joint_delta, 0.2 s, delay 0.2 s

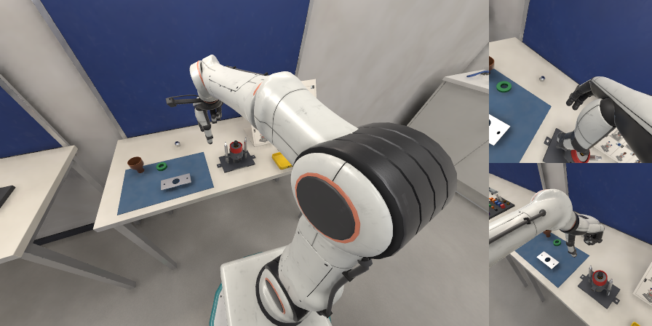R joints -15 -2 101 -21 52 -2, 614 147 187, 0 0 -100, 99 11 0, 71, tips 21 20 177, 34 113 178, 9 113 178, -14 57 94, -30 56 85. Torso joints 364. Camera 19 137 592, 68 -17 -72, -25 -97 0

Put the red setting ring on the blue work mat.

R604462536584499356502t500500500i500501500m500501500r500500500l500500499
